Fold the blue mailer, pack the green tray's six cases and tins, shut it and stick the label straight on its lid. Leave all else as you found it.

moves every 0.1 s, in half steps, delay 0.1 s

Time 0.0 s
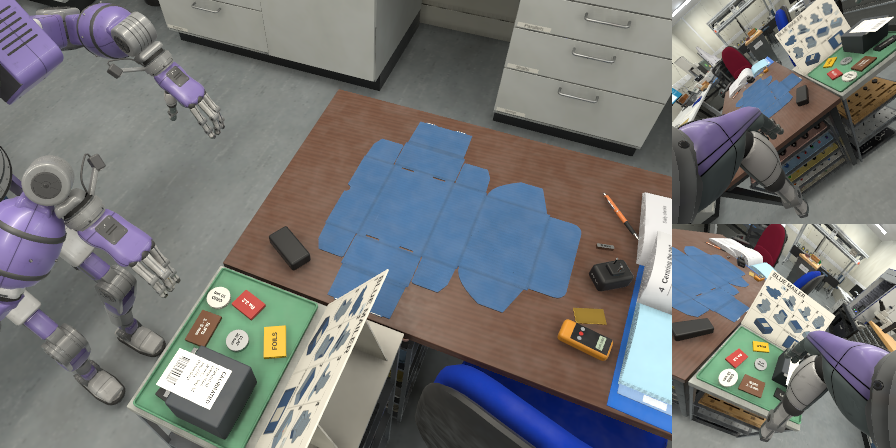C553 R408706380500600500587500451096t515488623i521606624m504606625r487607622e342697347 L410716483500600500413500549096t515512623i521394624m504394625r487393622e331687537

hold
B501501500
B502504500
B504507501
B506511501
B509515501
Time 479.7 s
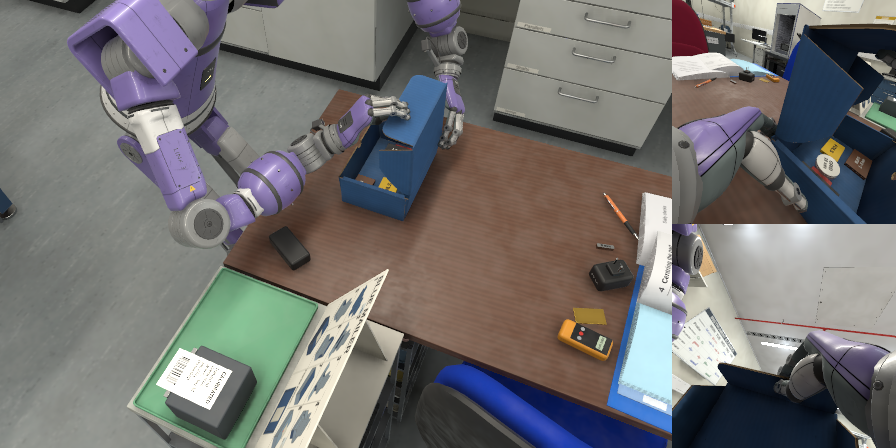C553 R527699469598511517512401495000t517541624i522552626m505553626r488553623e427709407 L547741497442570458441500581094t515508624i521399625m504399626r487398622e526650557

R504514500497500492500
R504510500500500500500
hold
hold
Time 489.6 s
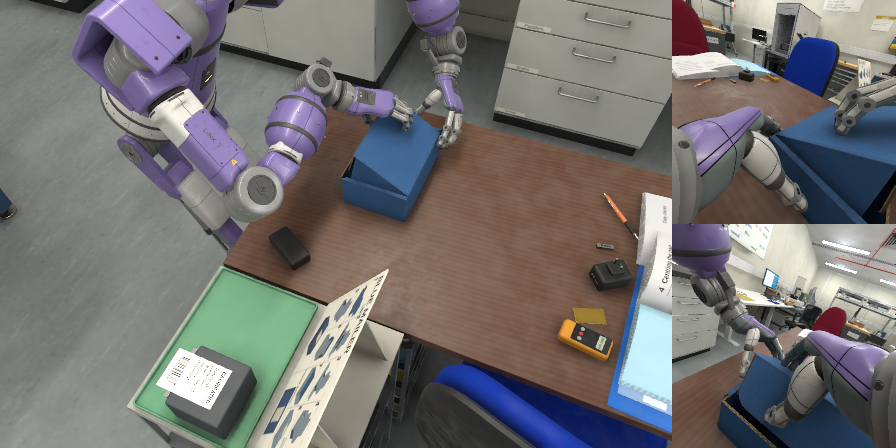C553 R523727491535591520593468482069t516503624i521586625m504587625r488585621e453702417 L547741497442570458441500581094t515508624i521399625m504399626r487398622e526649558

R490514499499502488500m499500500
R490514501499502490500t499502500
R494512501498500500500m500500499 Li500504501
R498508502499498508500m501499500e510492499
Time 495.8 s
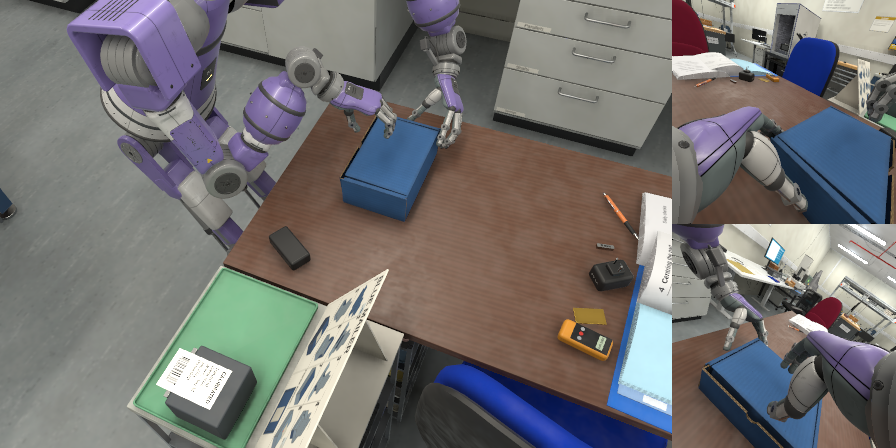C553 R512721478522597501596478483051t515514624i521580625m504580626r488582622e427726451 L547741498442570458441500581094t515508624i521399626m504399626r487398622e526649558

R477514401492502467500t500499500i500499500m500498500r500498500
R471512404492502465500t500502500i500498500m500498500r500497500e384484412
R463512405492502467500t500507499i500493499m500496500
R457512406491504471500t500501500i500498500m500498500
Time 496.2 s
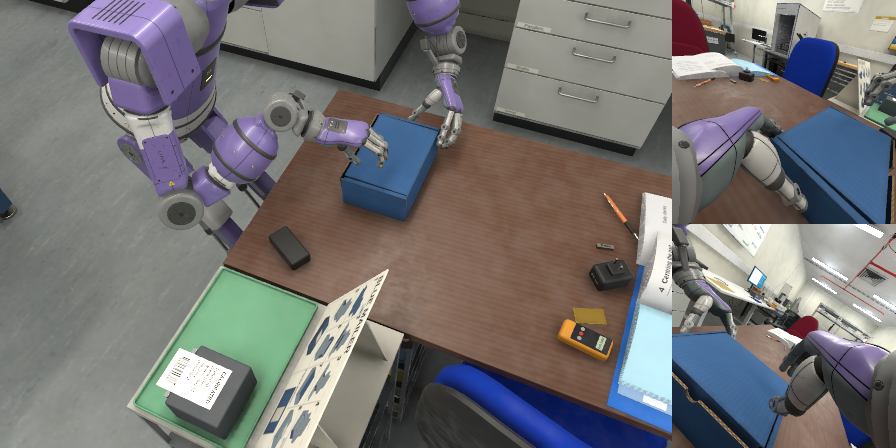C553 R509723457545589496588455484041t515519624i521575625m504575625r488575622e405726432 L547741498442570458441500581094t515508624i521399626m504399626r487398622e526649558

R448510413493504477500t500505500i500497500m500498500
R441506419494506481500t500498501i500502501m500500501
R441502421496508483500i500501500
R439502418494510483500m500501500e401452500
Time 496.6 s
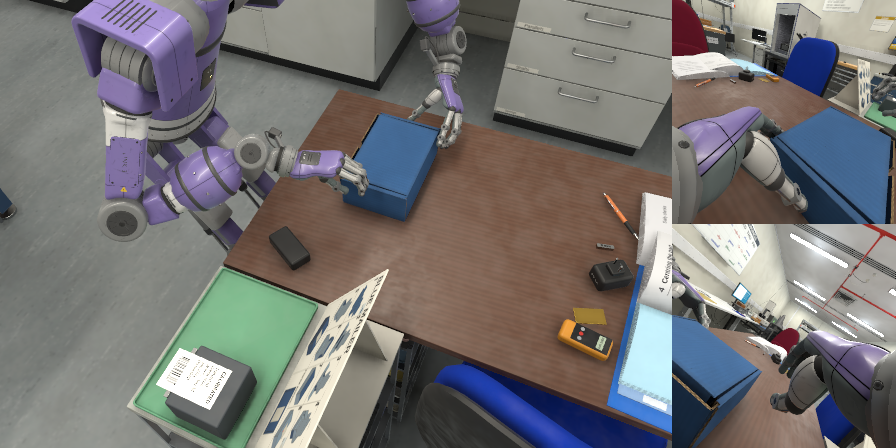C553 R499725438560580490578440485033t515524624i521571625m504572625r488573622e382717421 L547741498442570458441500581094t515508624i521399626m504399626r487398622e526649558

R441502421494508483500
R439502422494508483500
R439502420494510483500
R437504420494510483500
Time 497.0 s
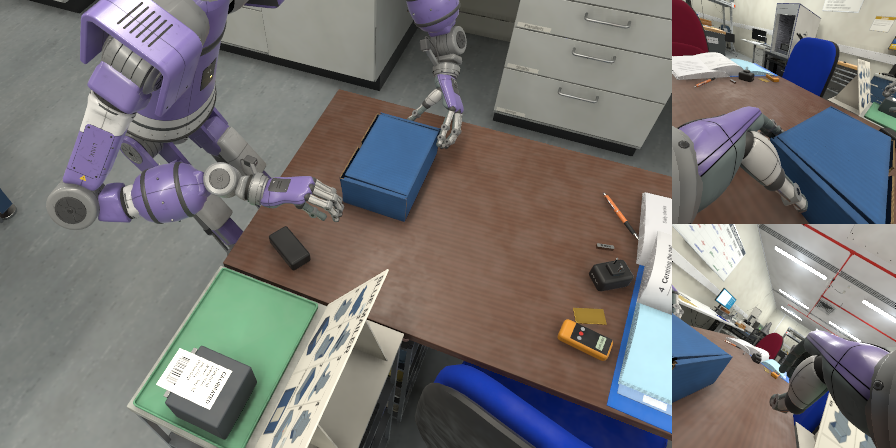C553 R487724422568571484570430484036t515522625i521572625m504573625r488573622e362707424 L547741498442570458441500581094t515508624i521399626m504399626r487398622e526649558

R435508422494510483500
R432510424494508483500
R432510426496508485500
R430508427495508487500
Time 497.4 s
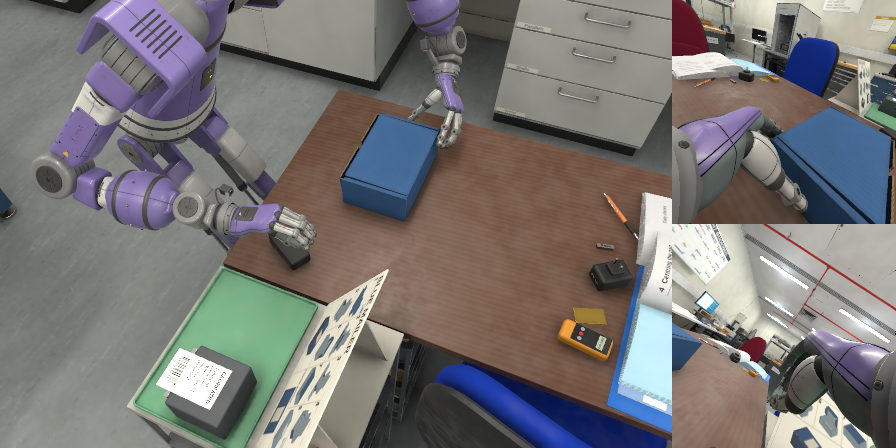C553 R473725405575562477560422483036t515522625i521572625m504573625r488573622e353706442 L547741498442570458441500581094t515508624i521399626m504399626r487398622e526649558

R428508431495508487500
R421510436495508487500
R418512442495508489500
R412514445497508490500e505504529
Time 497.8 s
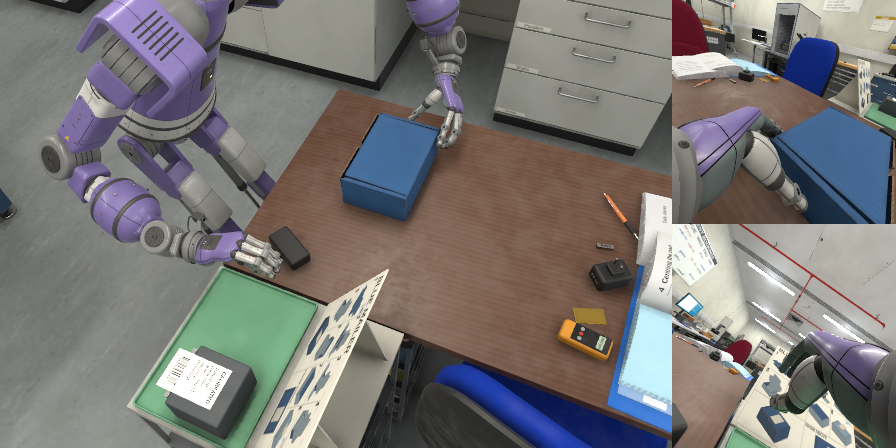C553 R455727389579553471550415483036t515522625i521572625m504573625r488573622e353707455 L547741498442570458441500581094t515508624i521399626m504399626r487398622e526649558

R409512449497508490500
R409512451497506492500
R411514451495506491500
R416514448495506491500
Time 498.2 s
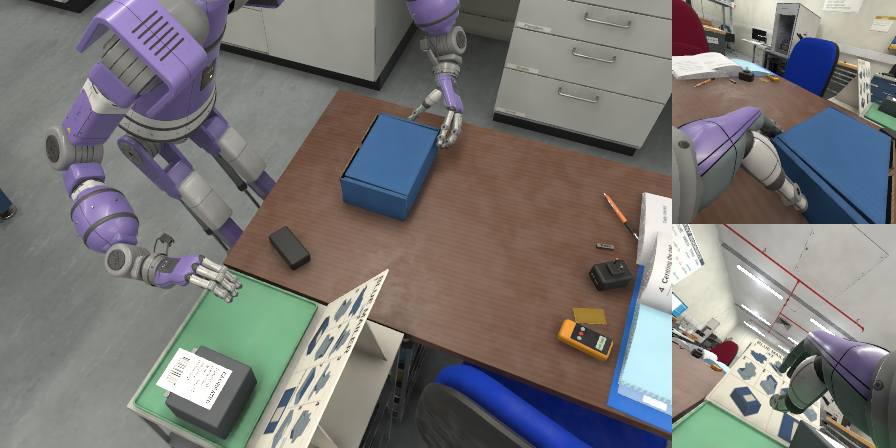C553 R438729379581548466544412482036t515522625i521572625m504573625r488573622e353707457 L547741498442570458441500581094t515508624i521399626m504399626r487398622e526649558

R418516442497508490500
R425516439497506490500
R429520437495504491500e516512452
R431522435495502491500
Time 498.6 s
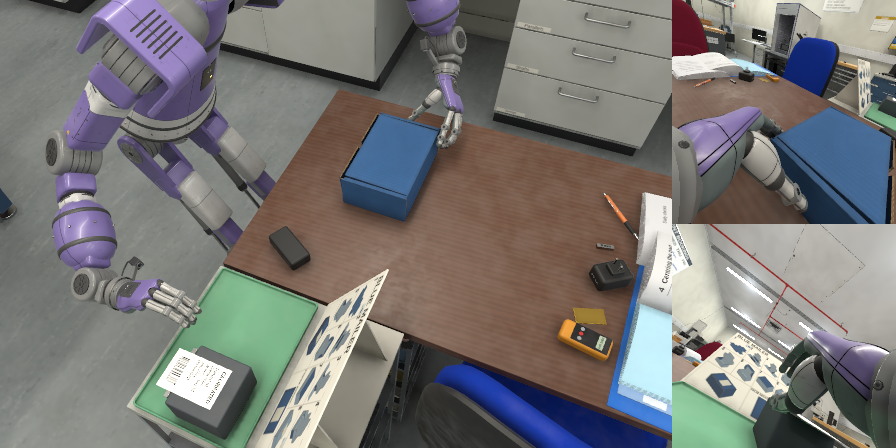C553 R421732368583541461537409483036t515522625i521572625m504573625r488573622e354708453 L547741498442570458441500581094t515508624i521399626m504399626r487398622e526649558

R436526432497500492500
R443528433499500494500
R467518456
R490506483500500500500
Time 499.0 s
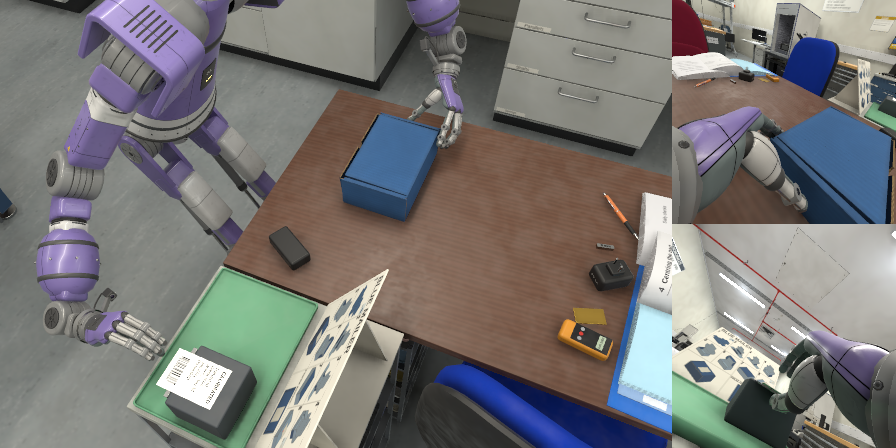C553 R406737353585534460531406486036t515522625i521572625m504573625r488573622e359709435 L547741498442570458441500581094t515508624i521399626m504399626r487398622e526649558

hold
hold
hold
hold
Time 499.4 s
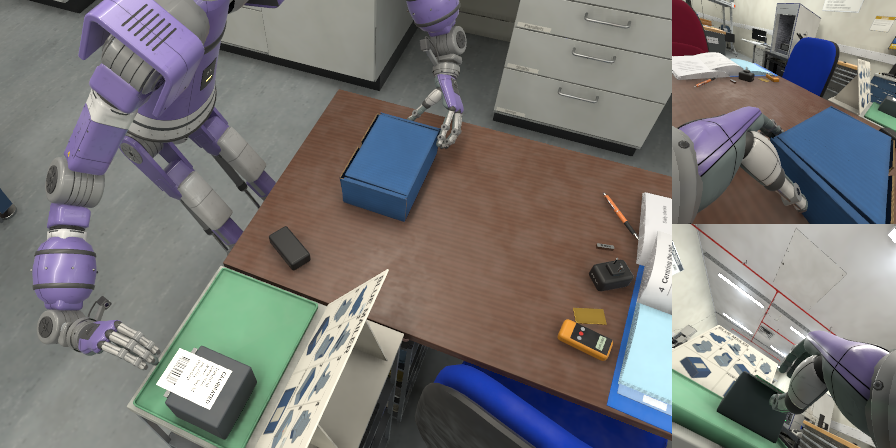C553 R406737352585534460531406486036t515522625i521572625m504573625r488573622e359709435 L547741498442570458441500581094t515508624i521399626m504399626r487398622e526649558

R502502500
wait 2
R502500500t500501500r500499500
R513502495t500506500i500496500m500495500r500494500
R525502489
R534502486i500496500m500495500
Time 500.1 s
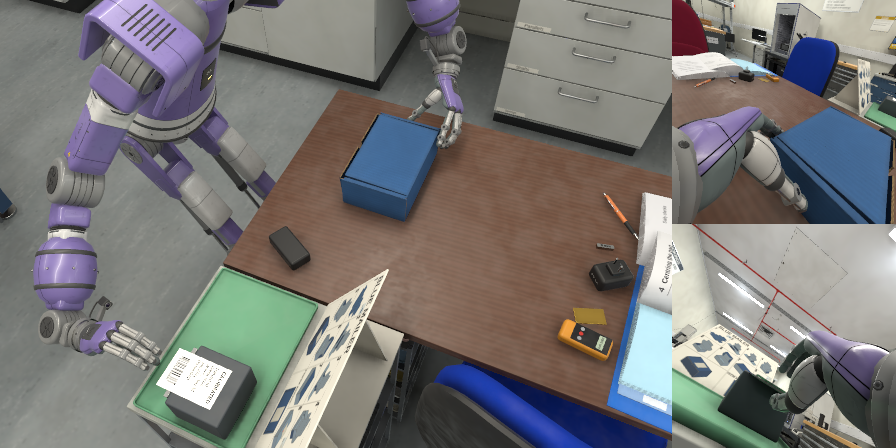C553 R407738352585534460531406486034t515523625i521572625m504572625r488571622e359710435 L547741498442570458441500581094t515508624i521399626m504399626r487398622e526649558

R534500484t500501500i500501500m500499500
R530500483t500505499i500498500m500499500r500499500
R528500485t499500500m500498500
R519502492t500503499i500499500m500499500
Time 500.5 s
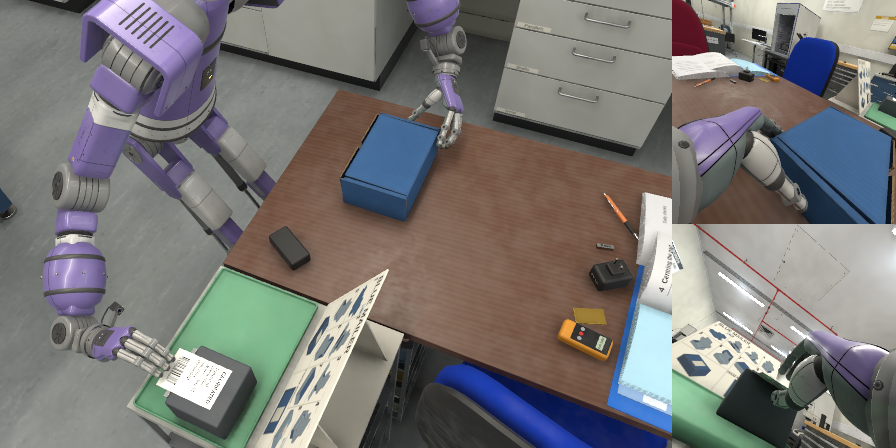C553 R414738348585534460531406486024t516529624i521568625m504568625r488567622e363711431 L547741498442570458441500581094t515508624i521399626m504399626r487398622e526649558

Rt500506498i500497499m500497499
Rt500499500i500499500m500499500
R498500500
Rt500498502i500500501m500498501r500497500
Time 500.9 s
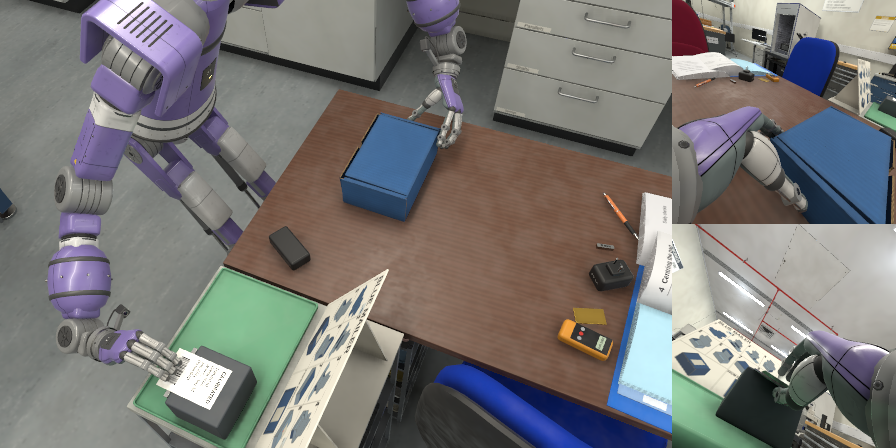C553 R416738348585534460531406486019t515532623i521566625m504565625r488566622e363711431 L547741498442570458441500581094t515508624i521399626m504399626r487398622e526649558

Rt500502500i500496500m500495500r500494500
Rt500504500m500495500
Rt500505500i500495500m500494500r500494500
Ri500496500m500495500r500494500
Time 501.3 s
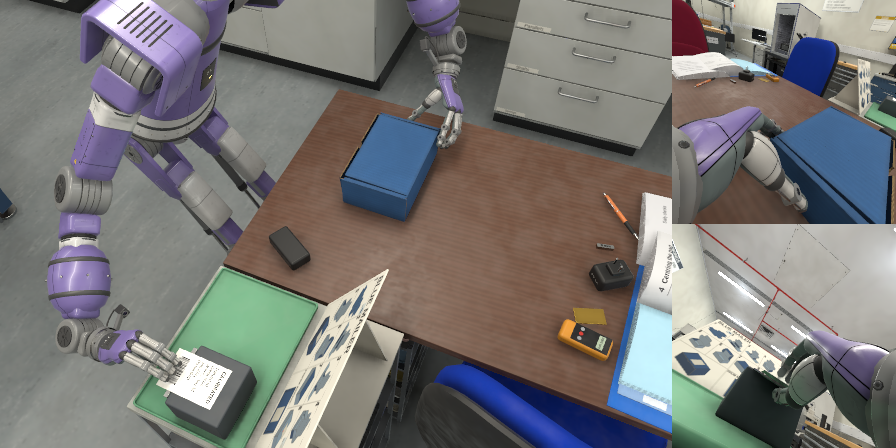C553 R416738348585534460531406486016t515531624i521563625m504562625r488561622e363711431 L547741498442570458441500581094t515508624i521399626m504399626r487398622e526649558

Rt500504500i500496500m500495500r500494500
Rt500505500i500495500m500494500r500494500
Rt500505500i500495500m500495500r500495500
Rt500505500i500495500m500499500
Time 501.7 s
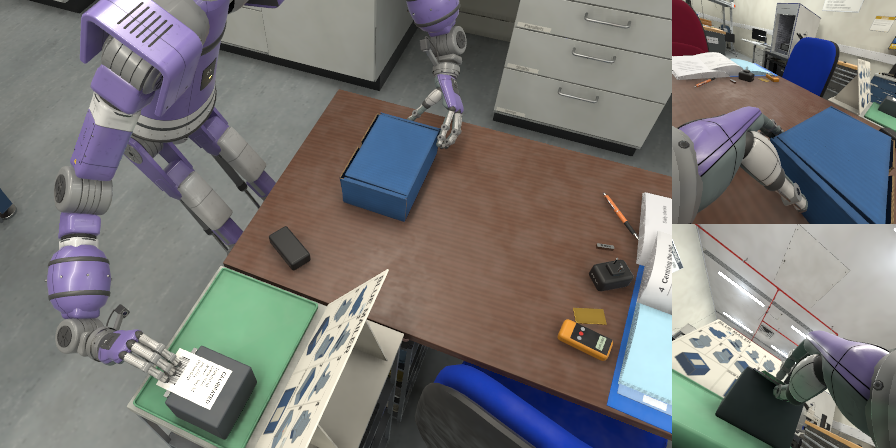C553 R416738348585534460531406486004t515537625i521558625m504555626r488554622e363711431 L547741498442570458441500581094t515508624i521399626m504399626r487398622e526649558

Rt500505500i500495500m500500499r500499499
Rt500502500i500497500m500498499r500498499
Rt500508497i500496498m500495498r500497499
Rt501515493i499492496m501493497r500497499
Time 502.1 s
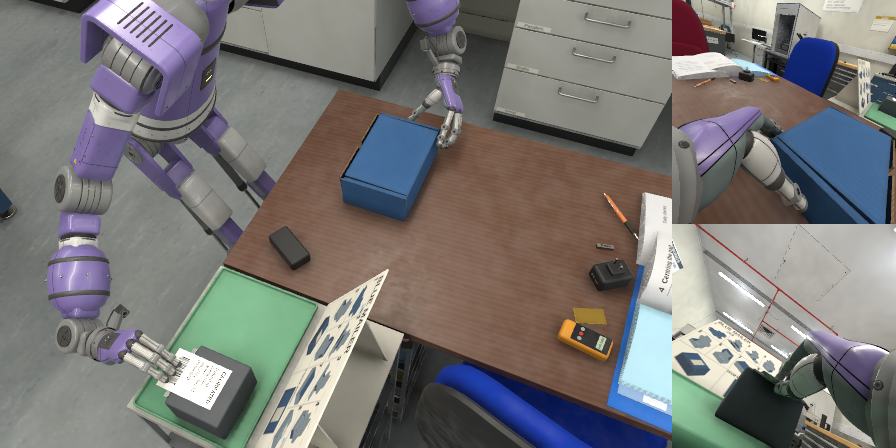C553 R416738348585534460531406486000t515540625i521554626m504555626r488553622e363711431 L547741498442570458441500581094t515508624i521399626m504399626r487398622e526649558

Rt502520491i499490495m501492497r501496498
Rr501496498
hold
R498500500
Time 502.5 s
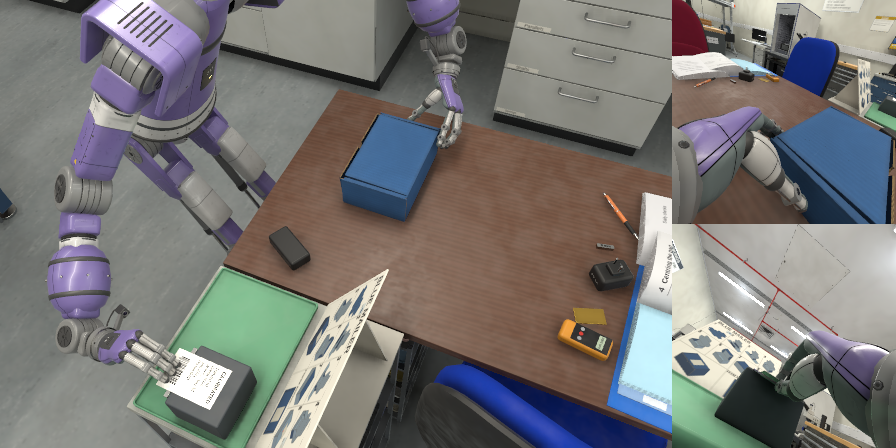C553 R416738348585534460531406486000t515542624i520553625m504554626r488552622e363711431 L547741498442570458441500581094t515508624i521399626m504399626r487398622e526649558

R498498500
R498494502
R496492502
R496488502
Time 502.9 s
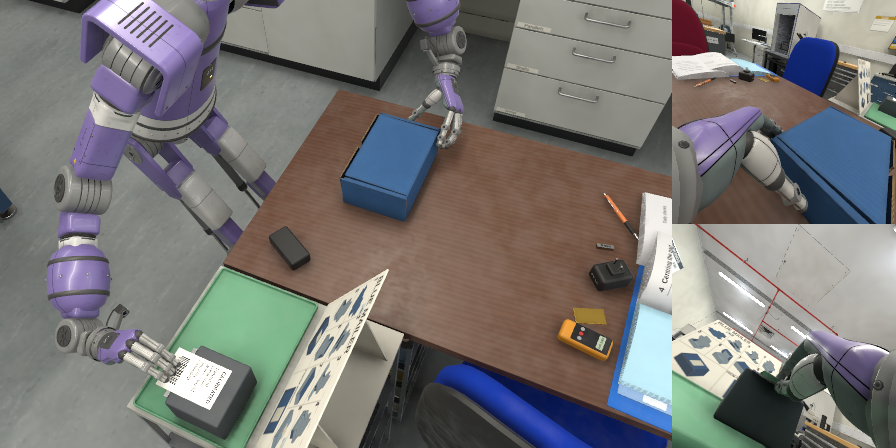C553 R416737348585534460531406486000t515542624i520553625m504553626r488552622e363711431 L547741498442570458441500581094t515508624i521399626m504399626r487398622e526649558

R494484503
R491482505
R492480503
R496474502t502517493i500490496r500499500
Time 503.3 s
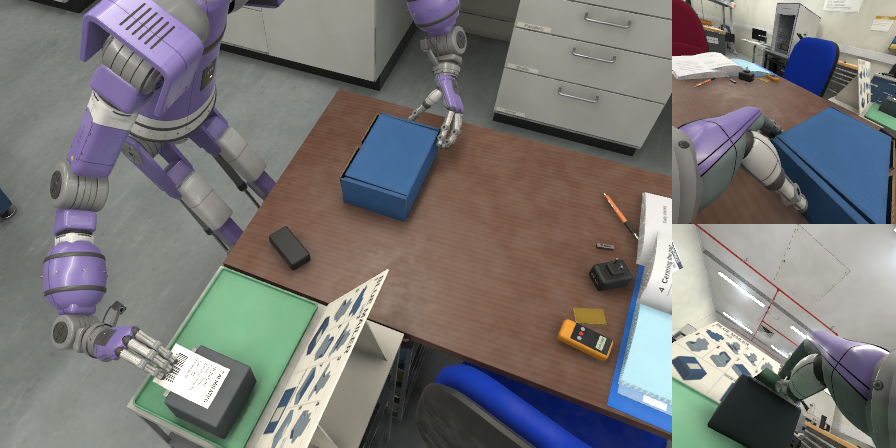C553 R415734348585534460531406486000t516543623i520553625m504552626r488550621e361710433 L547741498442570458441500581094t515508624i521399626m504399626r487398622e526649558

R496470502e490496513
R496468502
R498470502
R498482502
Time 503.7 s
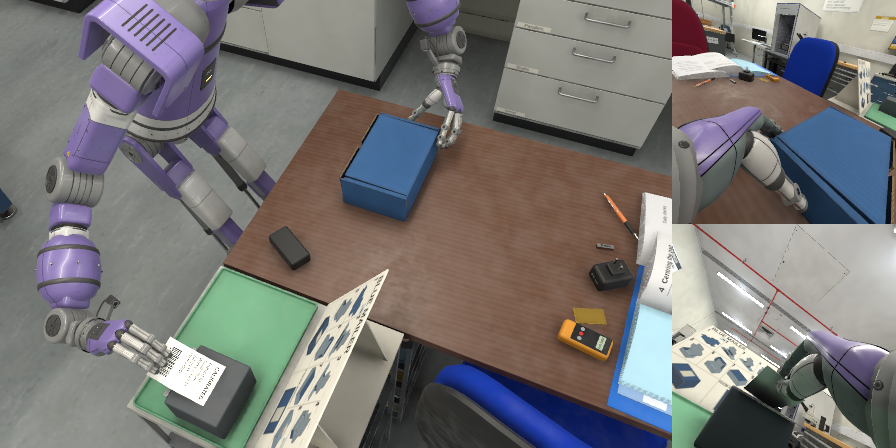C553 R414728348585534460531406486000t516543623i521554625m504552626r488549621e358709435 L547741498442570458441500581094t515508624i521399626m504399626r487398622e526649558

hold
hold
hold
R504476500
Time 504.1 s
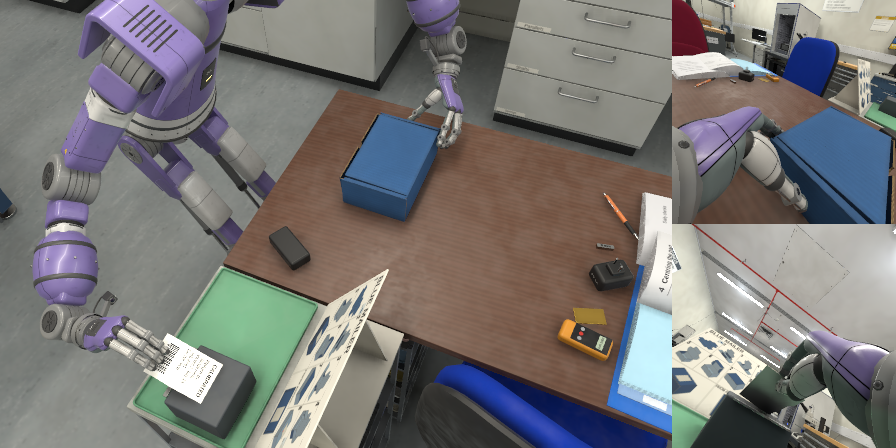C553 R414726349585534460531406486000t516543623i521554625m504552626r488549621e357708436 L547741498442570458441500581094t515508624i521399626m504399626r487398622e526649558

R507454505
R515446512
R522454519500500502500t501516493m500493496r500499500
R531464526500498502500
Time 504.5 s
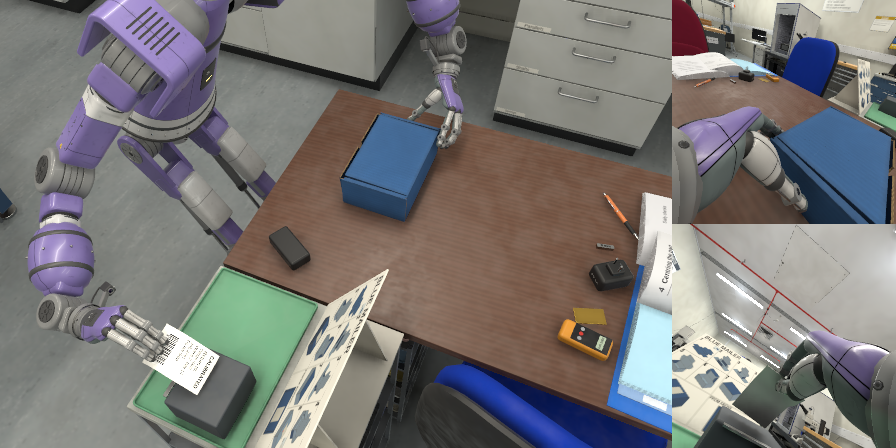C553 R416718350585534460531406486000t516543623i521554625m504552626r488549621e354706438 L547741498442570458441500581094t515508624i521399626m504399626r487398622e526649558

R535474530502498502500
R538482535502498502500
R538488535502498502500
R525494523
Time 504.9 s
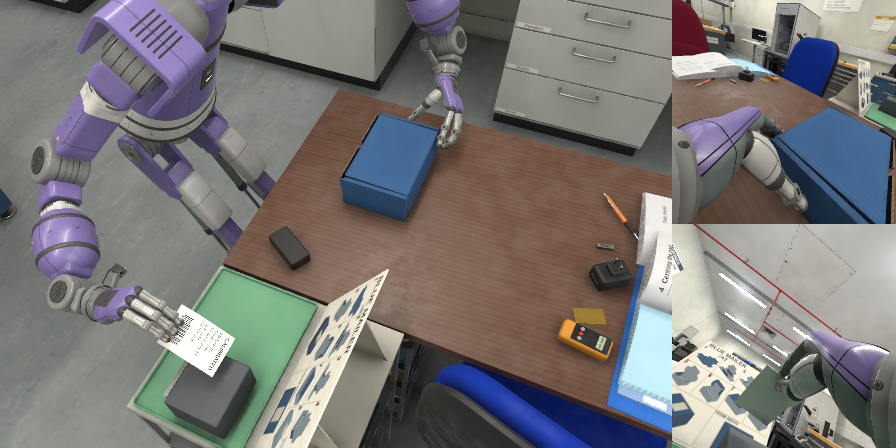C553 R425712357585537462534407485000t516543623i521554625m504552625r488548621e351704444 L547741498442570458441500581094t515508624i521399626m504399626r487398622e526649558

hold
hold
hold
Re508508503
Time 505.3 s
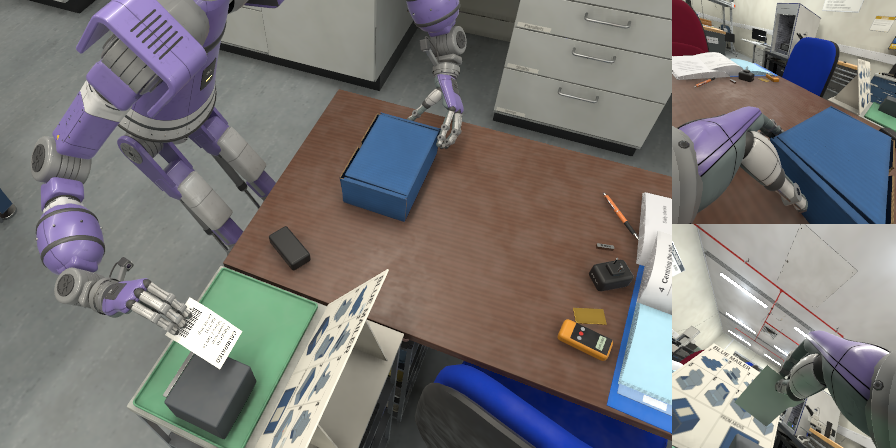C553 R426712359585537462534407485000t516543623i521554625m504552625r488548621e351704445 L547741498442570458441500581094t515508624i521399626m504399626r487398622e526649558

Re521522509
Re531532514
Re535534514
R515498512498498504500e528526515 L508488501
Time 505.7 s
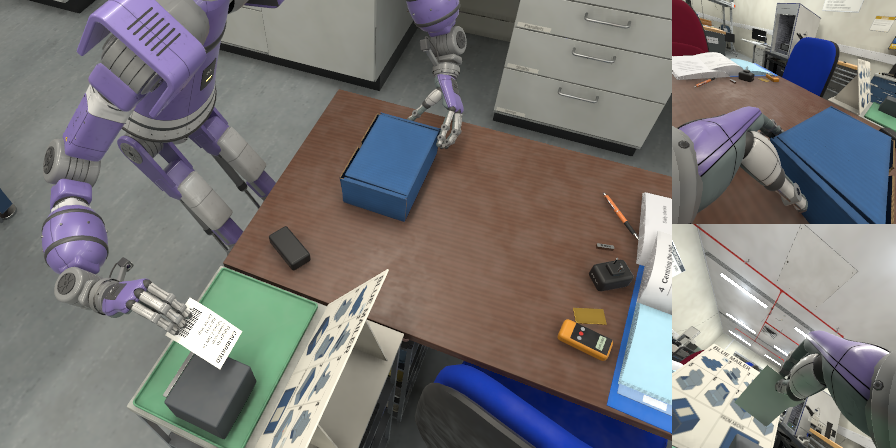C553 R426712359585537462534407485000t516543623i521554625m504552625r488548621e354708446 L547741498442570458441500581094t515508624i521399626m504399626r487398622e526649558

R540496535493494505500 L524468501e497486506
R560494553491492507500 L532448500
R569490563491490509500 L528438501
R569490565491490509500 L516446502500502498500
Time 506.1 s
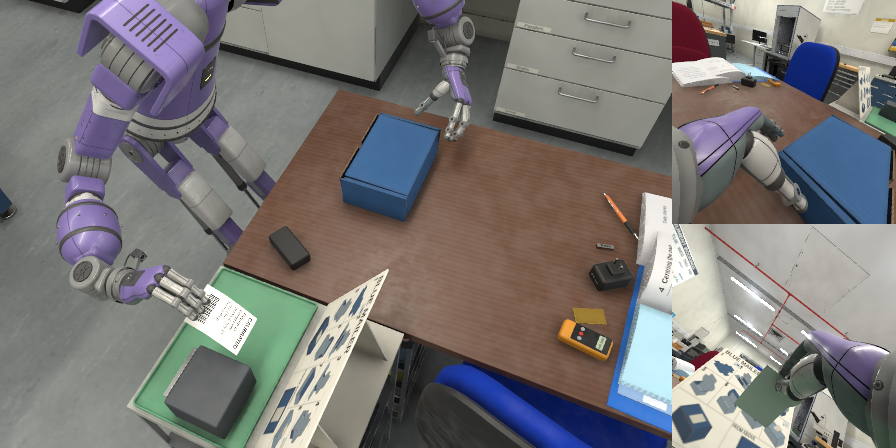C553 R435711366585539464538408491000t516543623i521554625m504552625r488548621e359711451 L551734498442570458441500581094t515508624i521399626m504399626r487398622e525646559

R567492566489490509500t500515494i499489495m501494497r500499500 L506462499499504494500e495474511
R568494568491490509500 L502476498499506490500
R566494568497492506500 L500482496499506490500
R566494570500494504500 L498480496499506490500
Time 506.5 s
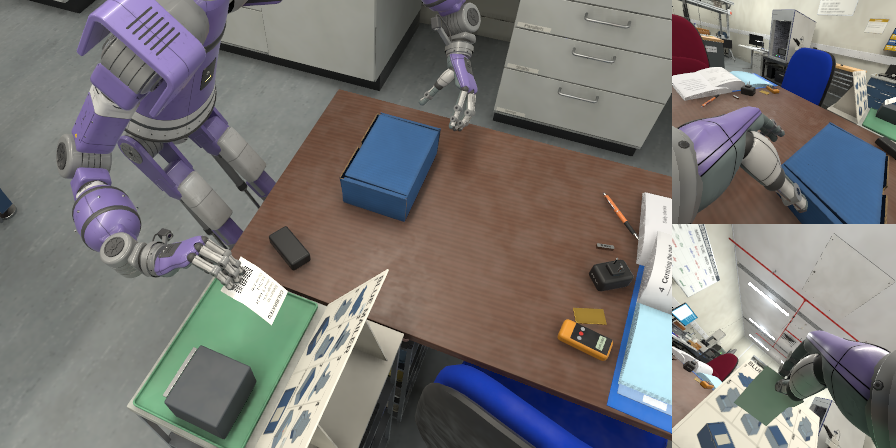C553 R451710382584543467545411499000t516543624i522553625m504552625r488547621e357711455 L553726497445573459444504583094t515508624i521399626m504399626r487398622e524639561

R566496570500496502500 L496484496497506490500
R568496568500496502500 L498486498497506488500
R569498566502494502500 L498488498499504488500
R566498568502494504500 L498492496499504488500
